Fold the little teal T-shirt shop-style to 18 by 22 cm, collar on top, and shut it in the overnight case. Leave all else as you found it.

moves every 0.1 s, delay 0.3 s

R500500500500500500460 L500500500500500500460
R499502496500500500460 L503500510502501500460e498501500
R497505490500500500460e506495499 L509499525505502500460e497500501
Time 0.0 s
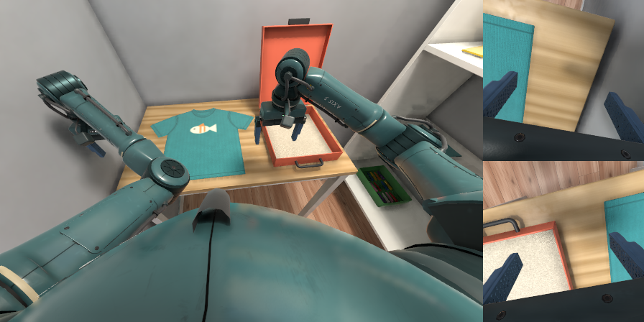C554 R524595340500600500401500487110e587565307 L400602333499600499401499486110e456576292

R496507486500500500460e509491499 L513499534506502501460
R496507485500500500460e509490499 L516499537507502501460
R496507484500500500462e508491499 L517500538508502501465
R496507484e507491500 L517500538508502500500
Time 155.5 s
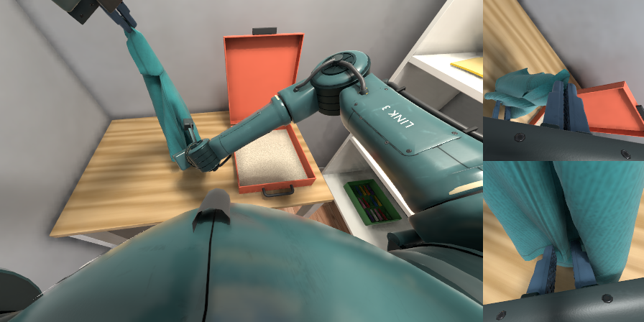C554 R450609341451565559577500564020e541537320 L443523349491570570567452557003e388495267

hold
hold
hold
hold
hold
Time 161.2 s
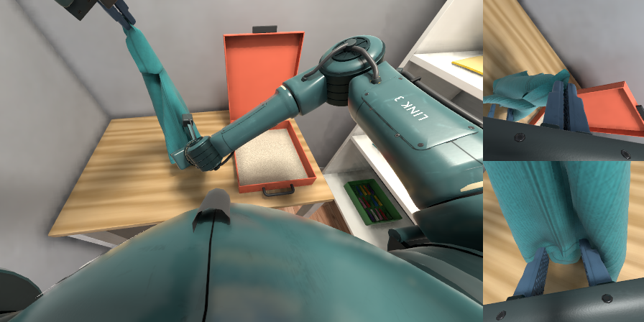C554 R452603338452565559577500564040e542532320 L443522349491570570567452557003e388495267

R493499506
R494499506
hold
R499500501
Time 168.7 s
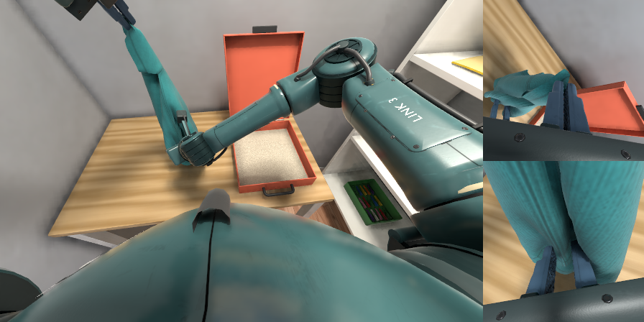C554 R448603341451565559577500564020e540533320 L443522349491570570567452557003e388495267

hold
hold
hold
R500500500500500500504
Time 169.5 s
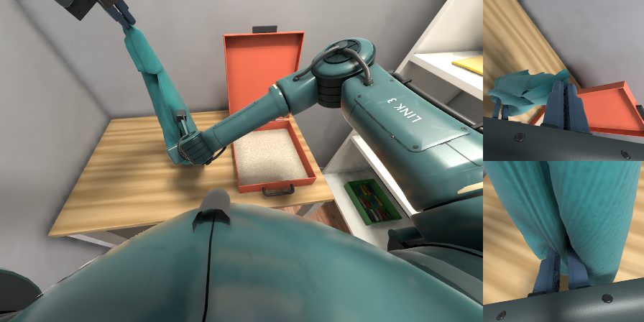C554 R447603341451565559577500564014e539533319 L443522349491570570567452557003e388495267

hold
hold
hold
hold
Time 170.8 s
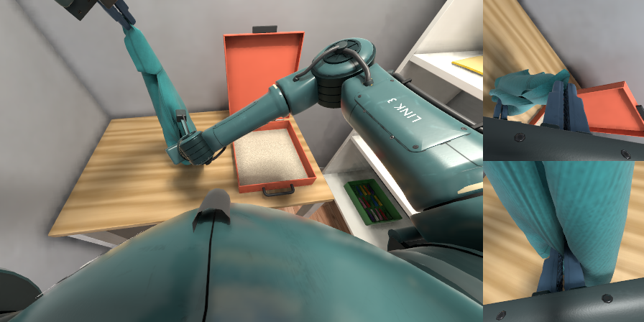C554 R447603341451565559577500564004e539533319 L443522349491570570567452557003e388495267

hold
hold
hold
hold
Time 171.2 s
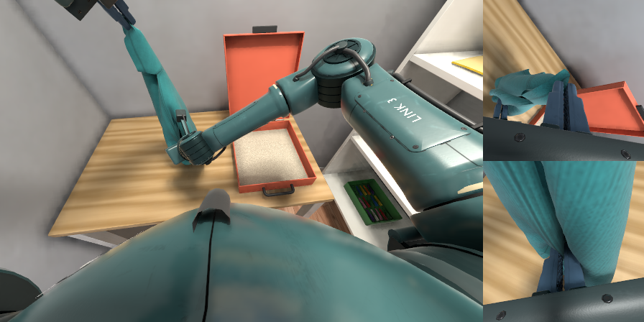C554 R447603341451565559577500564004e539533319 L443522349491570570567452557003e388495267

hold
hold
hold
hold
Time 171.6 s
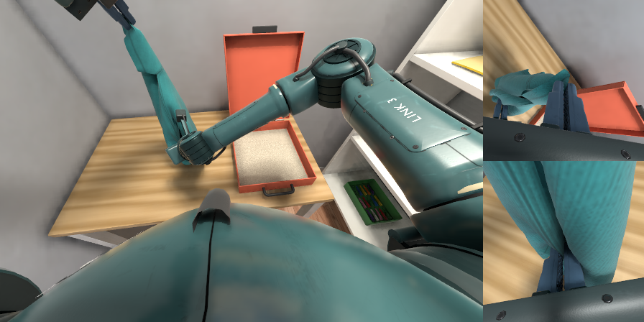C554 R447603341451565559577500564004e539533319 L443522349491570570567452557003e388495267

hold
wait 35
R501496494498500501500 L496499508498501502500
R501492488495499502500 L491498515496501504500
R502489486493499503500e509490501 L489497518496501505500
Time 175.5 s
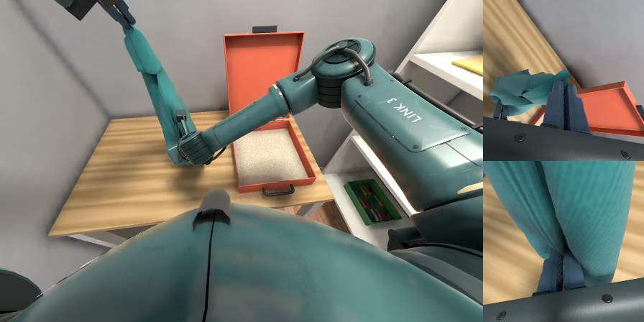C554 R447603341451565559577500564004e539533319 L443522349491570570567452557003e388495267

R502488486493500503500 L489497516496502505500
R501486485493500503500 L489497515496502506500
R501485484492499503500 L488498515495502506500
R502482484492499503500 L488497514495502506500
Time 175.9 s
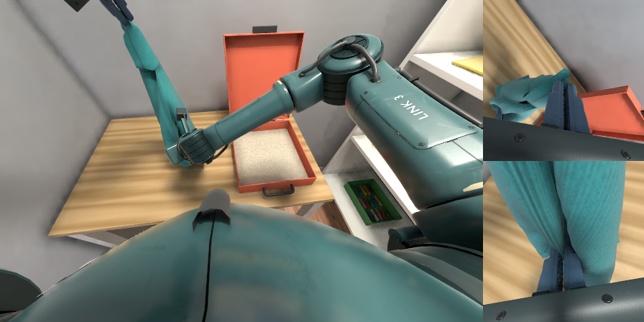C554 R448600337449567554577507564004e542530320 L439522354488573567570459558003e391495270

R502480484492499503500 L488496513495502506500
R502480484492499503500e511486499 L487495511496502506500
R502479484491499503500e510485498 L487495509495502506500
R502478483491500503500e510486498 L486496508495502507500
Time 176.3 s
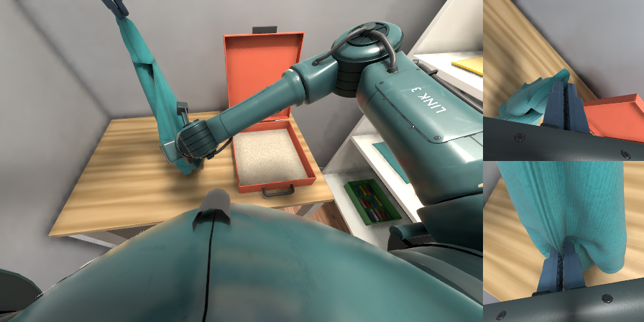C554 R448593330446570546576517563004e547526320 L434520360484577562575469558003e394494273

R501475482491500504500e511487498 L485495507495502507500
R500472482491499504500e509486497 L484495507495502507500
R498472482491499504500e508486497 L485494506494502507500
R498480488494499502500 L490496504496501505500
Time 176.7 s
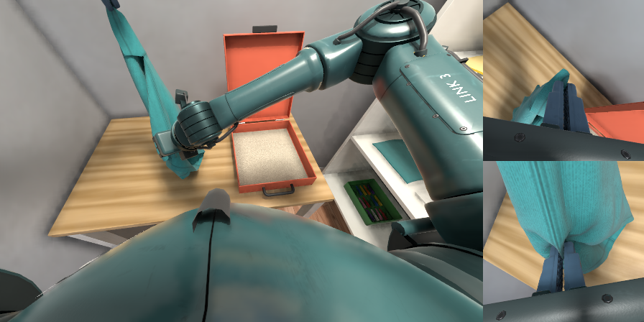C554 R449582322442573535574530561004e551520319 L428518364478580556580481558003e397494276

hold
hold
hold
hold
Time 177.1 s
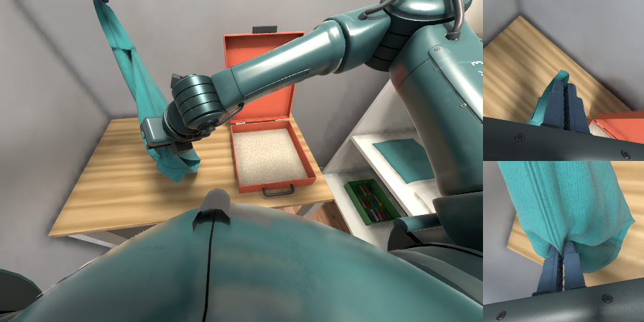C554 R449575317439574528572537559004e553516318 L423517366474581552581490557003e400493277

hold
hold
hold
hold
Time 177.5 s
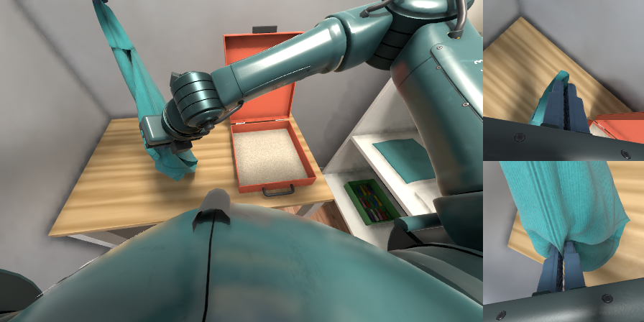C554 R449575317439574528572537559004e553516318 L423517366474581552581490557003e400493277

hold
hold
hold
hold
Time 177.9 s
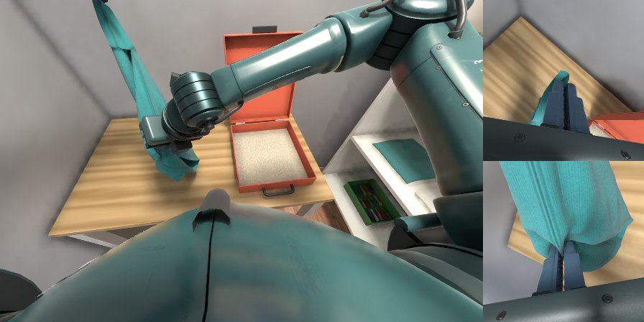C554 R449575317439574528572537559004e553516318 L423517366474581552581490557003e400493277

hold
hold
hold
hold
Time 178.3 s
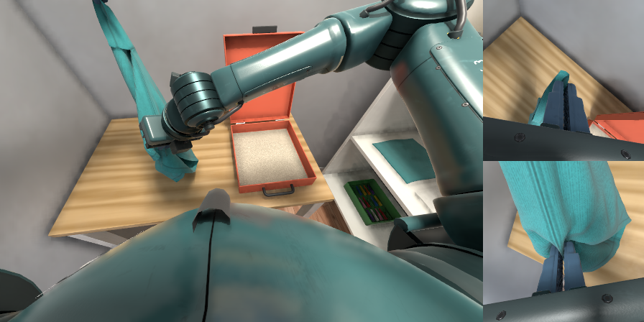C554 R449575317439574528572537559004e553516318 L423517366474581552581490557003e400493277

hold
hold
hold
hold
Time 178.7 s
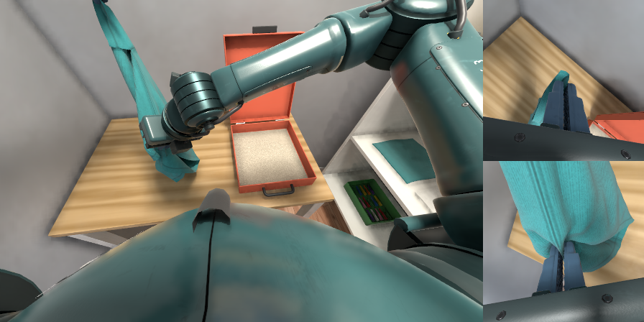C554 R449575317439574528572537559004e553516318 L423517366474581552581490557003e400493277

hold
hold
hold
hold
hold
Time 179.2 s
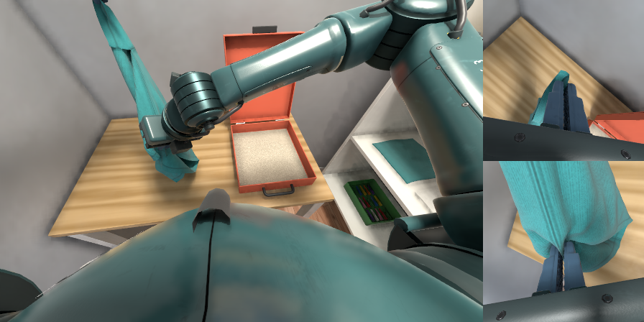C554 R449575317439574528572537559004e553516318 L423517366474581552581490557003e400493277

R498484492496500502500 L493497502497501503500
R497469483492500504500 L485494504495502506500
R496461479490499504500 L482493504494503508500
R495463479490499504500 L483493503494502508500
R494464482490499504500e503486495 L484494502494502508500
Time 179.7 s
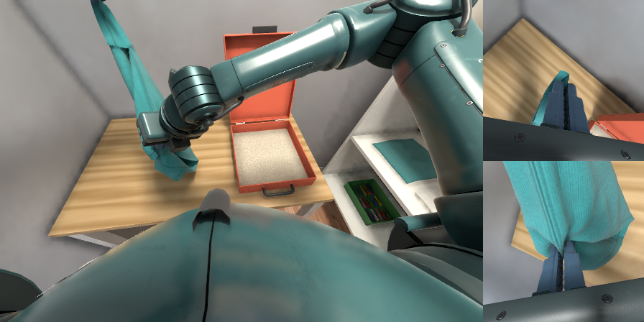C554 R448569314437574524571542556004e554514318 L420515367471582549583495556003e401493278

R495465483490499504500e503489496 L485494501494502508500
R495467485491499504500 L486494499495502507500
R495469486491499504500 L487494498495502506500
R495470488491499503500 L487495498494502506500
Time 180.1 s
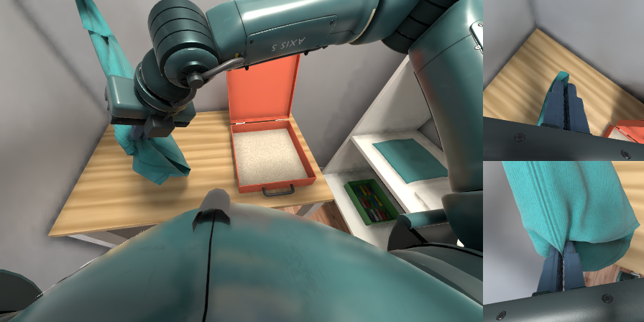C554 R446554306433573513568553551004e556509316 L414513368464583543584509553003e405492280

R494471488491499503500 L487495498494502507500
R493472489492499504500 L488495499495502507500
R492472489492499504500 L488495498495502507500
R492472490492499503500 L489495497495502506500
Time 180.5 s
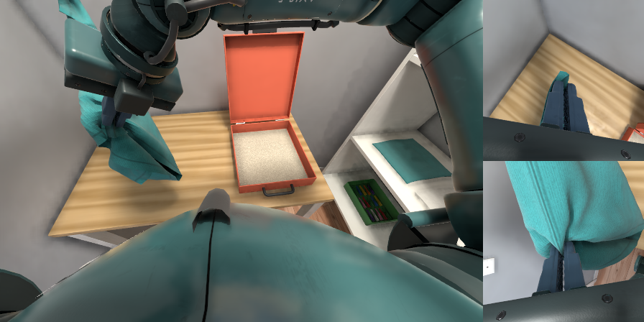C554 R444541301430571503565562544004e556508316 L408511367458583538584520550003e407491281

R492471490492499503500 L489496496495502506500e504496499
R492472491492500503500 L489496496496502506500e503496498
R493474492493500503500 L490497496496502505500e502497499
R495483495 L494498497497501503500
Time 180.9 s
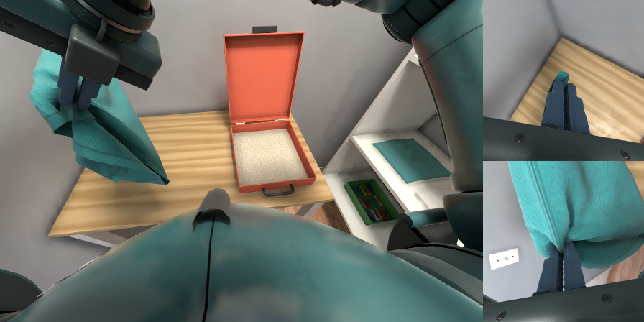C554 R440528296426567493560571536004e553507315 L403508365451581532583533545003e409490281

hold
R500500500499500501500
hold
hold
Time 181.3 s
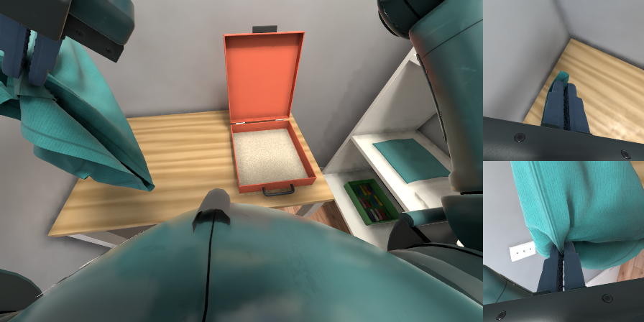C554 R438522294425565490559574533004e551505314 L401507364448580530583537543003e409489281

hold
R500500500
hold
hold
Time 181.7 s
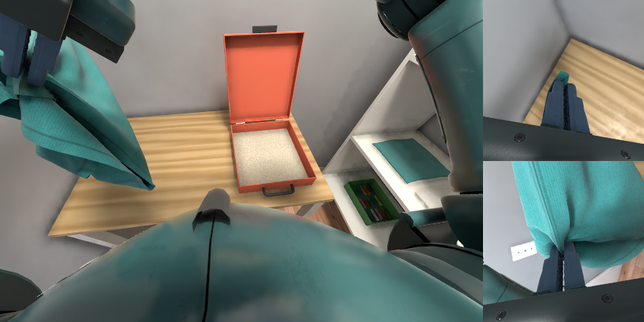C554 R439522294424564489559574532004e551506315 L401507364448580530582537543003e409489281

hold
hold
hold
hold
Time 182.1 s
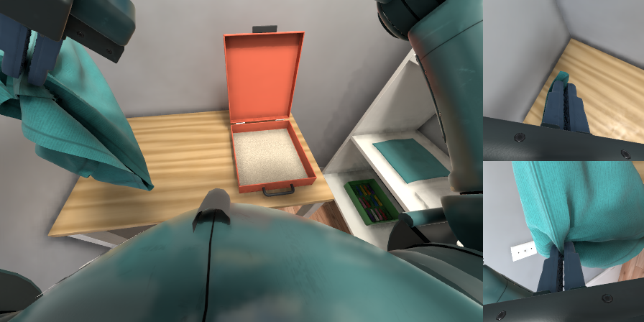C554 R439522294424564489559574532004e551506315 L401507364448580530583537543003e409489281

hold
hold
R500501500501500499500 Le497496500
R503510503504500498500 L502501501502500498500
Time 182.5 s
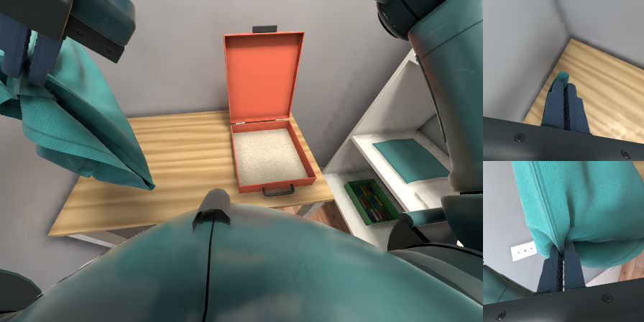C554 R439522294424564489559574532004e551506315 L401507364448580530583537543003e409489281

R506520505506500498500 L505502502504499496500
R508527508507501497500 L507503503506498494500
R507526510508501497500 L508502503506498494500
R506526511509501497500 L508502502506498494500
R505527511509501496500 L508502502506499493500
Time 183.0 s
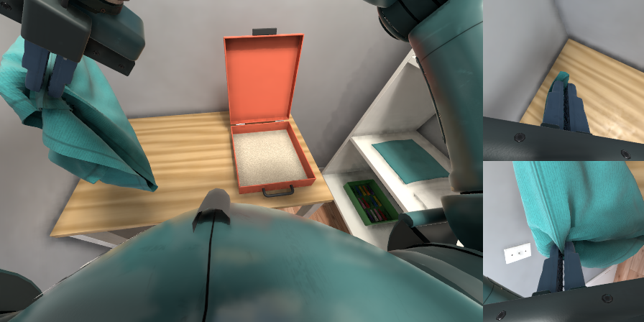C554 R440529296426567493560571536004e553507315 L402509365451581533583532545003e407490280

R504528513509501496500 L509502502507499493500
R502528514509500496500 L509502501507498493500
R502529514510500496500 L509501501506498493500
R502530514510501496500 L510501501506498492500
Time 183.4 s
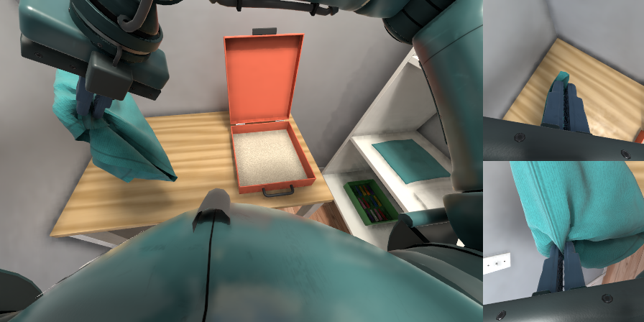C554 R442540300429571503565563544004e554507315 L405510366458582539585520549003e404491279

R500531515510501496500 L511502501507498492500
R499533517510501496500 L511502500508498492500
R498535519511501496500e489504501 L511502498508498492500
R498536521511501496500 L512501496508498492500
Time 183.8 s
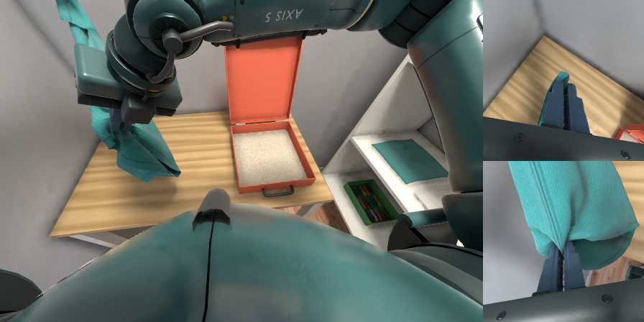C554 R443552306433573513568553551004e552509316 L410511366465582546584506553003e401492277

R497535523512501495500 L513501495508497491500e490499490
R497535524512502495500 L514501495508497491500
R496533525512501496500 L514501494508498491500
R496530525511501496500 L512501494507498492500
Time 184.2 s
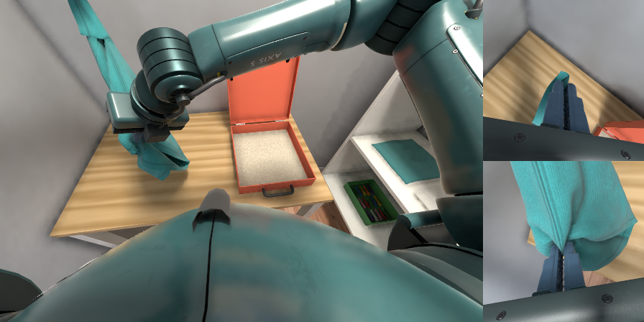C554 R442567315438574525571540558004e547512317 L414512365473579554583490556003e396493273

R496526525510501496500e484509500 L511501494507498492500
R495523524510501496500 L511502494507498492500
R494520524510501496500 L510502493507498493500
R494520524510501496500 L510501493507498493500
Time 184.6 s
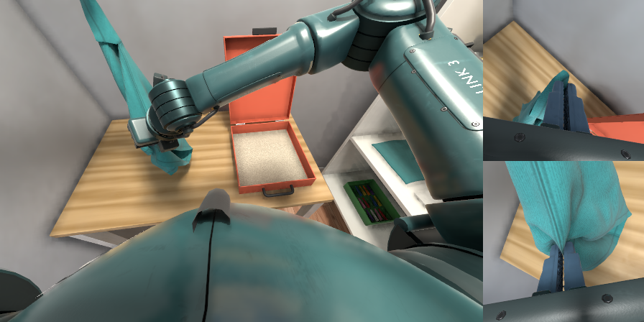C554 R440581326443572540575524562004e541518317 L421512363481575563578473557003e391494270

R493518524510501496500 L510500492507498493500
R492517524510501496500 L509500491506498492500
R491515526509501497500e481509496 L509501491506498493500
R491513525508501497500e484508496 L507501492506499494500
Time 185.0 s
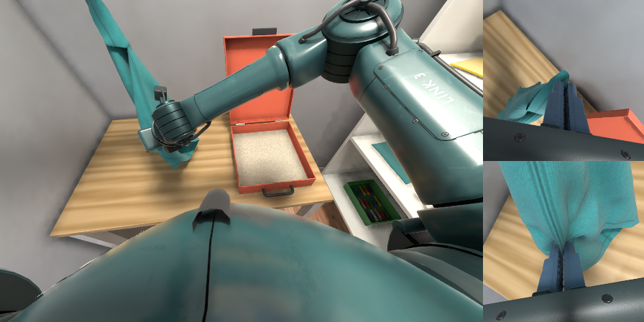C554 R438589335447569549576512564004e535523317 L424513360485571569573461556003e387495266

R494506516505500498500 L505500495504499496500
R498502506
R500500501501500500500
hold
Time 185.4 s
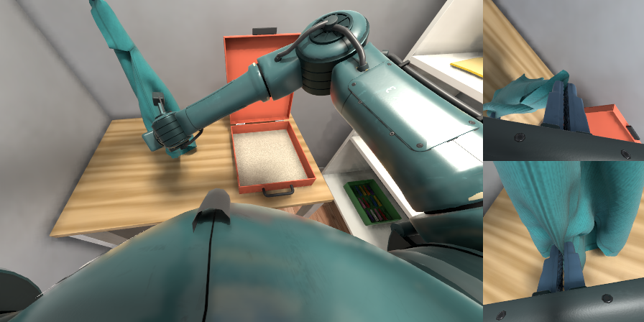C554 R434595346451565558577500564004e528526316 L428513357490565575568449553003e384497263

hold
hold
hold
hold
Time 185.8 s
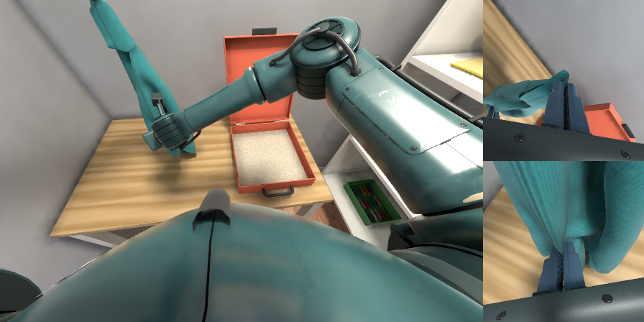C554 R434595346451564559577500564004e528526316 L428513357490565575567449553003e384497263

hold
hold
hold
hold
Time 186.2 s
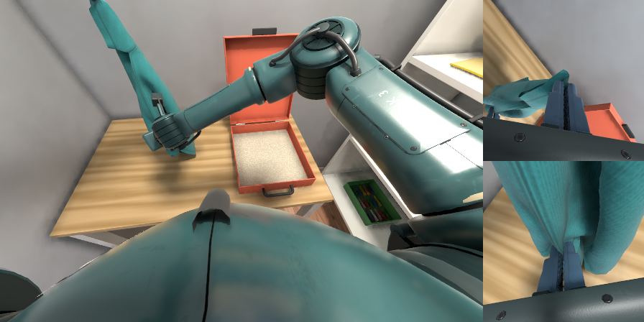C554 R434595346451564559577500564004e528526316 L428513357490565575567449553003e384497263

hold
hold
hold
hold
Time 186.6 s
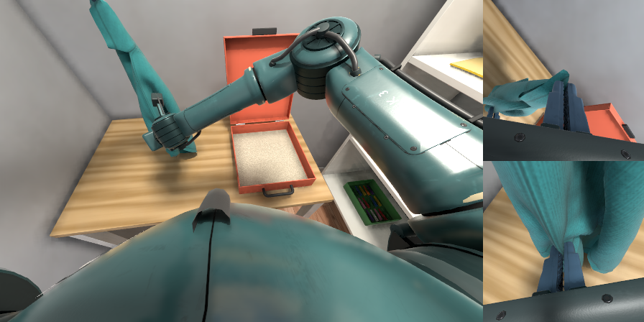C554 R434595346451564559577500564004e528526316 L428513357490565575567449553003e384497263

hold
hold
hold
hold
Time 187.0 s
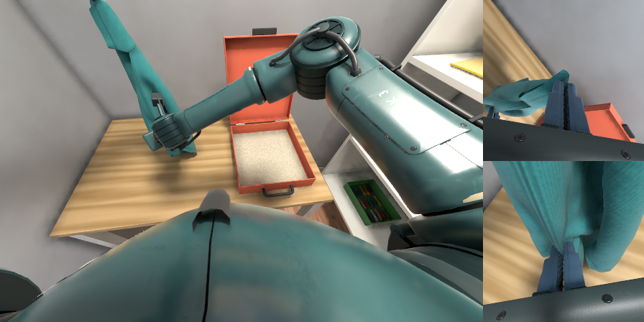C554 R434595346451564559577500564004e528526316 L428513357490565575567449553003e384497263

hold
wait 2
R500500501500500500515
R500500502
R499500503
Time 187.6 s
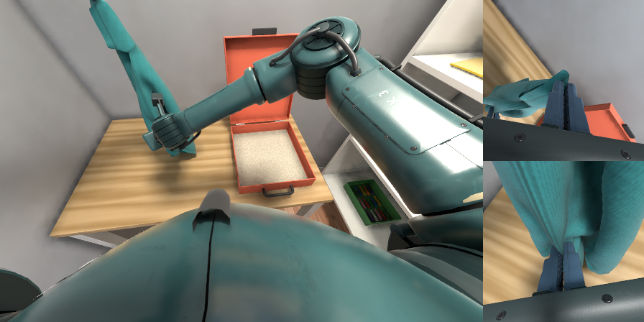C554 R434595346451564559577500564004e528526316 L428513357490565575567449553003e384497263

hold
R499500501
hold
hold
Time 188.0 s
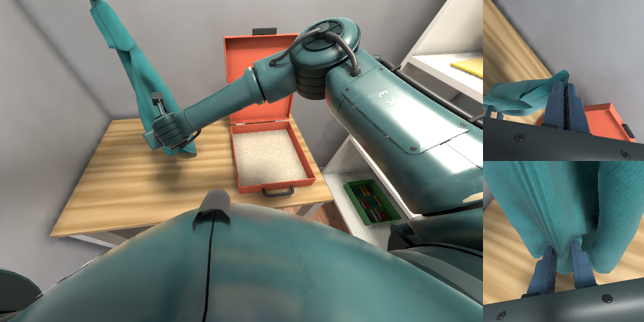C554 R434595347451564559577500564019e528527316 L428513357490565575567449553003e384497263

hold
hold
hold
hold
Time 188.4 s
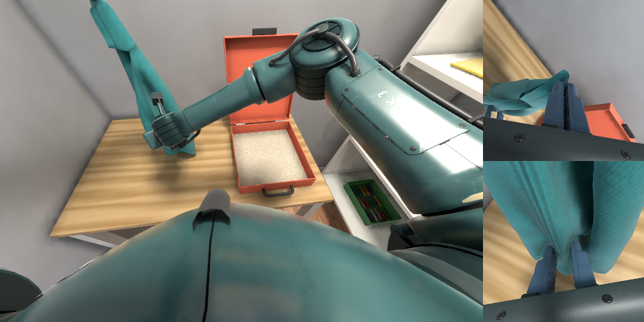C554 R434595347451564559577500564019e528527316 L428513357490565575567449553003e384497263

hold
hold
hold
hold
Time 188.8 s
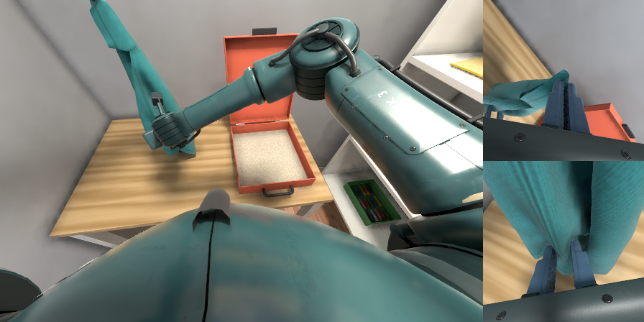C554 R433595347451564559577500564019e528527316 L428513357490565575567449553003e384497263

hold
hold
hold
hold
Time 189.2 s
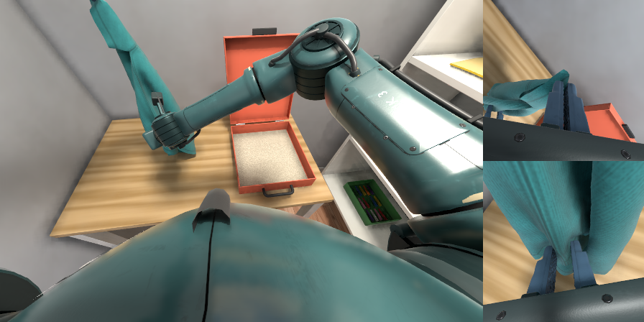C554 R433595347451564559577500564019e528527316 L428513357490565575567449553003e384497263

R501499499
R502499497
R503499496
R504500496
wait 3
